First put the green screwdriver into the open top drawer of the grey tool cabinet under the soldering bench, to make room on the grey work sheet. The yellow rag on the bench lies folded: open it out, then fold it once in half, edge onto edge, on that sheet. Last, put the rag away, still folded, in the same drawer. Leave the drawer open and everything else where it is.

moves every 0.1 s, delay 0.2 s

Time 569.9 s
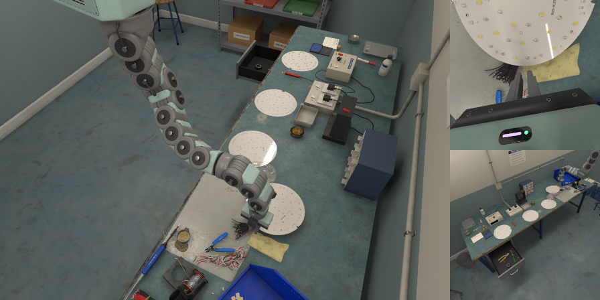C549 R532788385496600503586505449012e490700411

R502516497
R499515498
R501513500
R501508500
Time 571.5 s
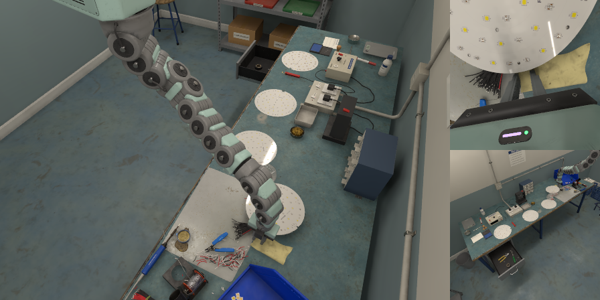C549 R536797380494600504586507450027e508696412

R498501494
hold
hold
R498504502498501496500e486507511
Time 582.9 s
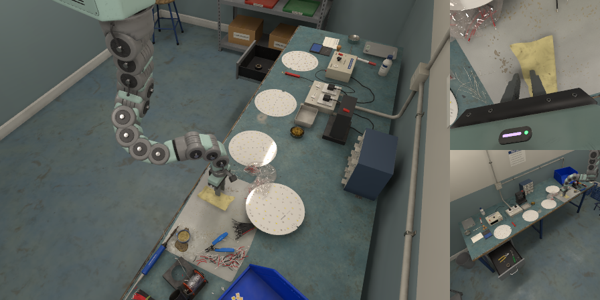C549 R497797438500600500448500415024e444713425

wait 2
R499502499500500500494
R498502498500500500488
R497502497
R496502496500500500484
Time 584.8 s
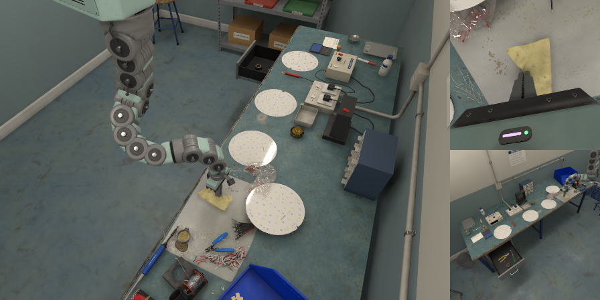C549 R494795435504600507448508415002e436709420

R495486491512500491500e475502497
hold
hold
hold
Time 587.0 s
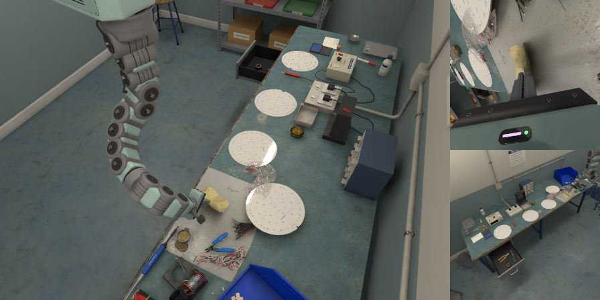C549 R481785415537576553457565437002e415715412

R494520491
R498513496
hold
hold
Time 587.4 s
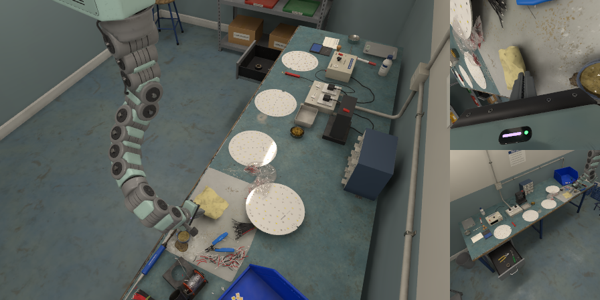C549 R477794410538576553456565438002e417717410

hold
hold
hold
hold
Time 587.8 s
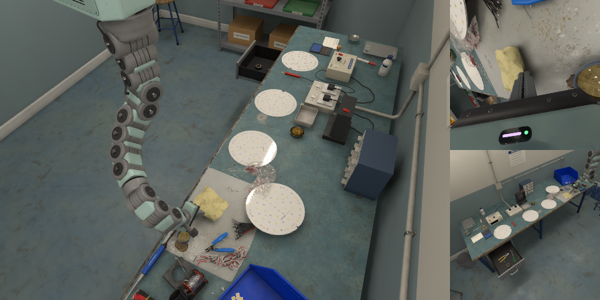C549 R477794410537577552456564437002e417717410

hold
hold
R500500500500500500518
hold
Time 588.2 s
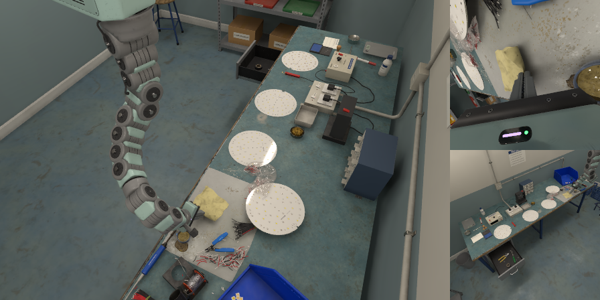C549 R477794410537577552456564437002e417717410

hold
hold
hold
hold
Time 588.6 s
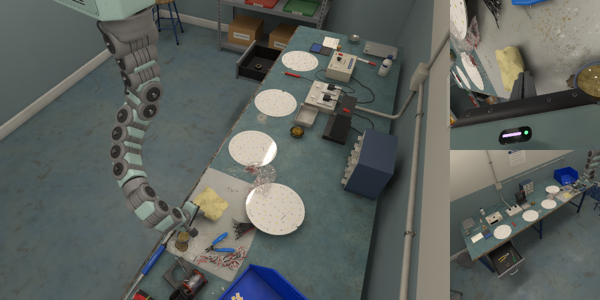C549 R477794410537577552456564437009e417717410

R498498497
R494494492
R492487489500499500504
R495480494498498501500
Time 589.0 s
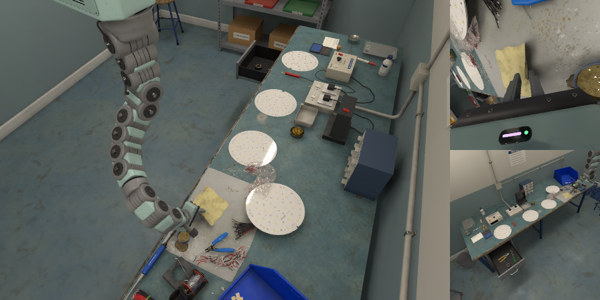C549 R477793409537577552456564437020e416716410

R499478501493497504500e491479500
R503484509486493508500e494473504
R507489514480489510500e502471507
R509492519478488510500e509475509
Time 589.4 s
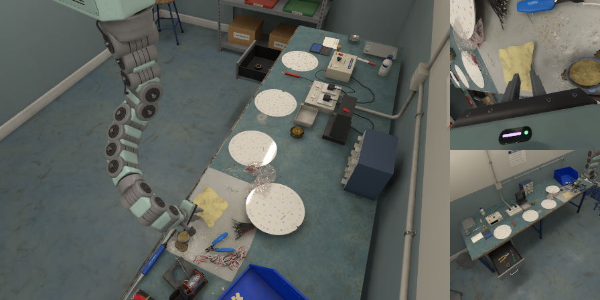C549 R475785407532583547456556430024e413708409

R509492520479488510500e516484512
R510491520479488511500e523494515
R512490519479488510500e529501516
R518490526484483506500e533507516
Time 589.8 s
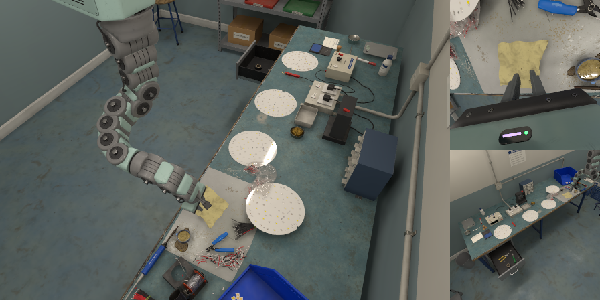C549 R479781415511597520464523410024e420700415

R524491537491478503500
R526494543496476502500
R526497543499477501500e538500503
R520498536500481501500e532497501
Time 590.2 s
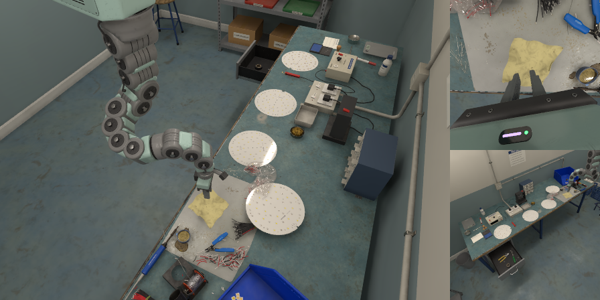C549 R487777429501600500489500401024e434702421

R515498526501486500500e524499502
R508499515501492500500
hold
hold
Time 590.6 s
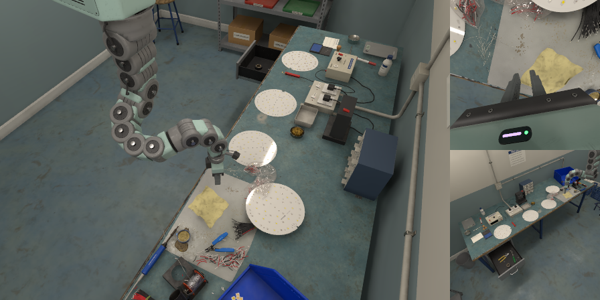C549 R495777443500600500515500401024e445701421

hold
R499506496500511500500
R498513492499523500500
R497520489499533501500e495510502
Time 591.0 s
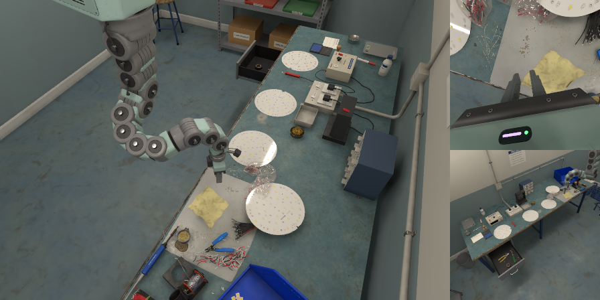C549 R495777443500600500514500401024e445702422

R497524487499539500500e496510500
R497524485498541500500e495511502
R496522488498539500500e496509501
R498516490498529500500e497507501
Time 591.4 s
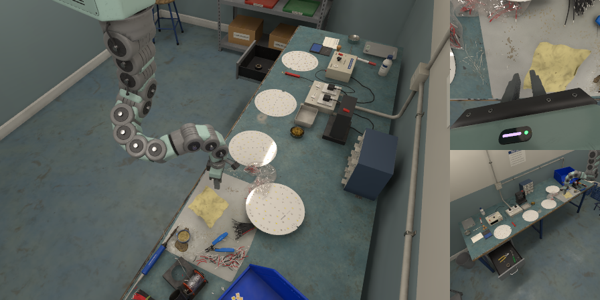C549 R494786438499600499464498407024e443707423

R499510494499518500500
R499509498500509500500
R500512498499503499500
R500513499
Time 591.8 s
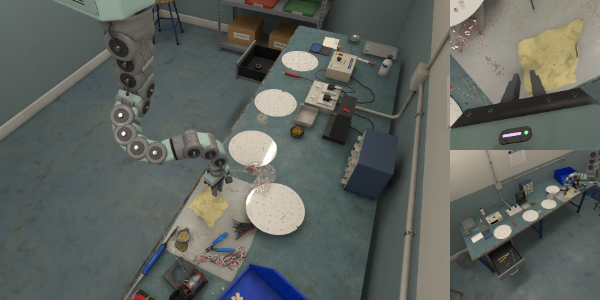C549 R493792434497600498431497427024e443711424

R500512499500500500494
R500507499
R498502498500500499488
R497503497
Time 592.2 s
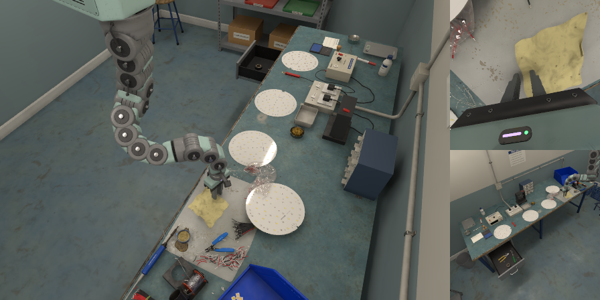C549 R493797434497600498431496428024e442713424

R496503496500500500485
R498503498
R498503498500500500495
R497503497
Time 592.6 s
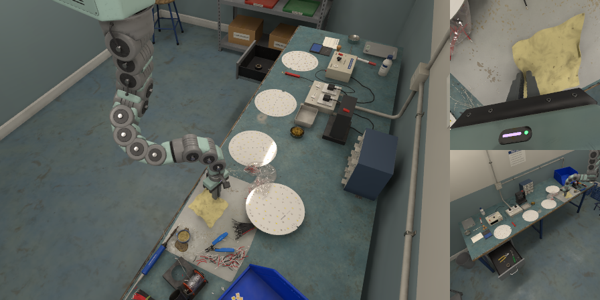C549 R492797433498600498430497428007e441712424

R496503498
R496503498
hold
hold
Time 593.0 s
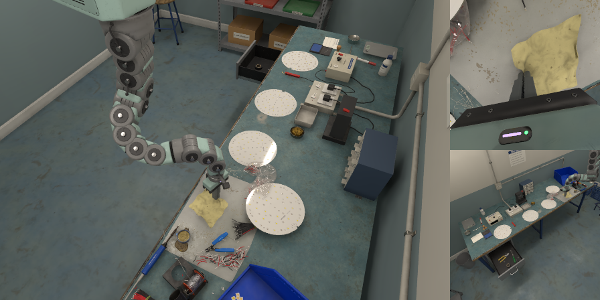C549 R492797432498600498430497428002e440712423

R496494498506499495500
R494485496512499490500
R492481493515499487500e457482487
R491482491516499486500e455489493
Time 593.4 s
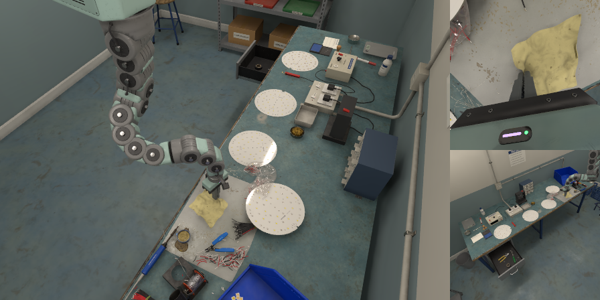C549 R491795431502600503431504428002e433709421

R488484486517499485500e456504503
R486486485517499484500e462512506
R486489483516498484500
R484493481515498485500
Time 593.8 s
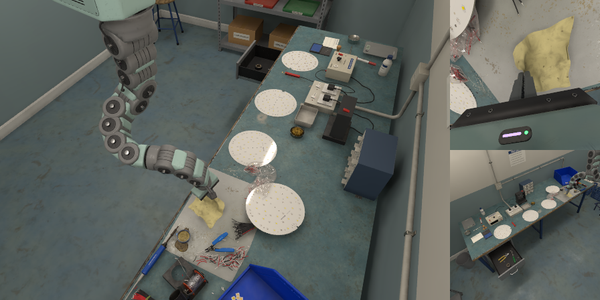C549 R487788427522594527436535432002e416709420

R484498480513498487500
R484502481510498490500
R485508481504498494500
R484514483
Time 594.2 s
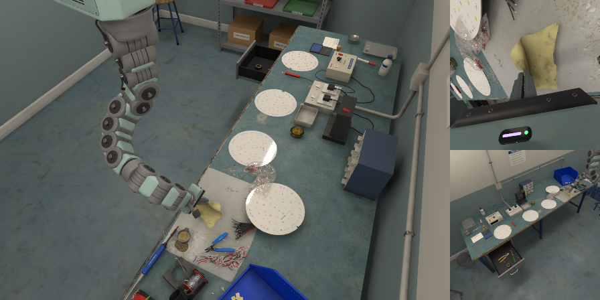C549 R480785418540579546448562441002e409714418

R488517487499498500500
R493517491
R496512496
hold
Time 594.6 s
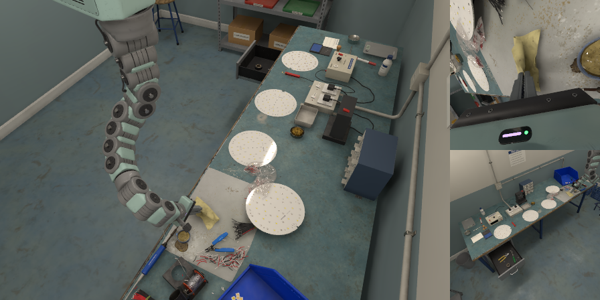C549 R474791412542576549452565441002e410717415

hold
hold
hold
hold
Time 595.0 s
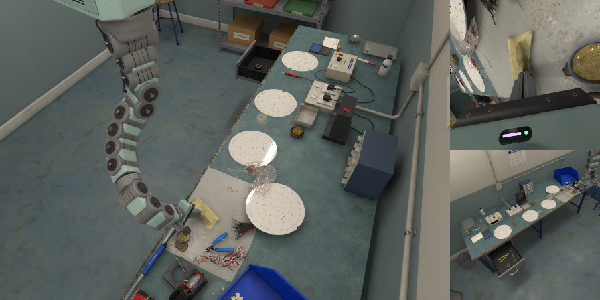C549 R473793411542577549452564440002e410717415

hold
R500500500500500500518
hold
hold
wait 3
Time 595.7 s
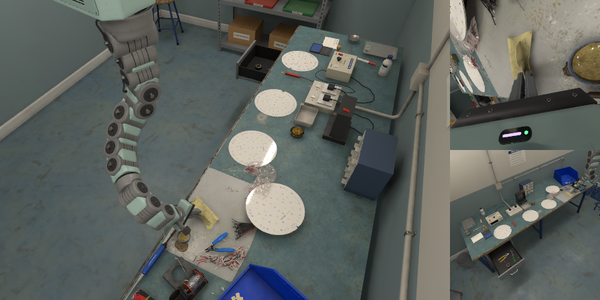C549 R473793411542577549452564440013e410717415

hold
R497498495
R492494489500500500510
R492486487
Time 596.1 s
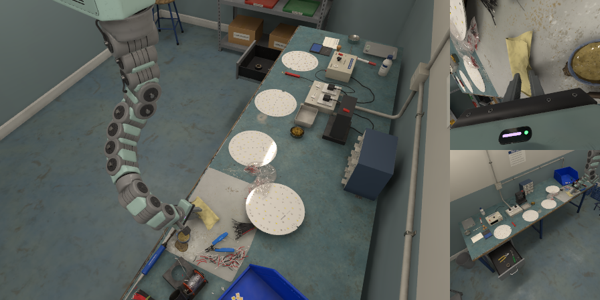C549 R473793410542577549452564440020e410717415

R496478490500501501500
R503481491495508508500e491478499
R508489492489518518500e492469505
R512494497487523524500e504474508
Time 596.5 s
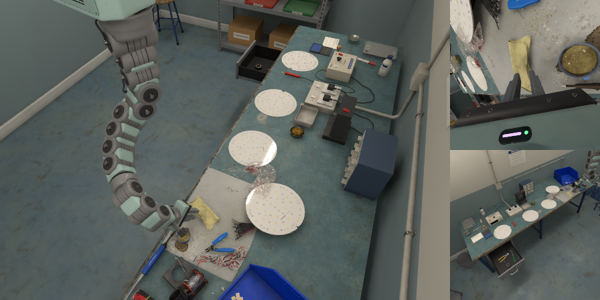C549 R471786405540580544446560441030e407711413

R516494498486524524500e519489510
R516494495486526523500e533503509
R513493491486529523500
R513492488488533521500e548498491
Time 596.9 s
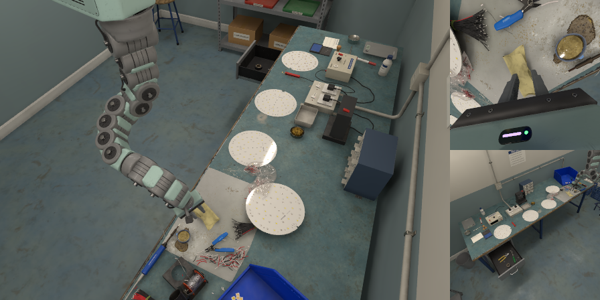C549 R477783404518597514412522458030e414705416

R515493490494539513500e539496487
R515495490499544505500e526499489
R514496489500544501500e518496488
R514495489500540500500e515498491
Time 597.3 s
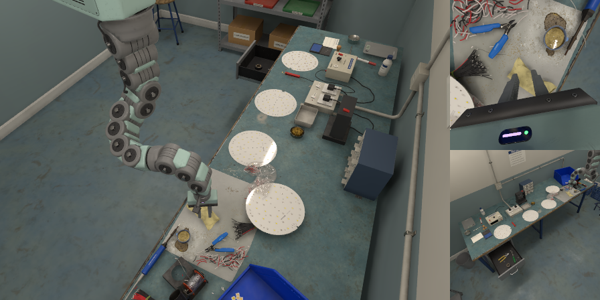C549 R483780399500600500401500512030e430704413

R510497491500531500500e511498493
R506499495500522500500e506494493
R502500498500511500500
hold
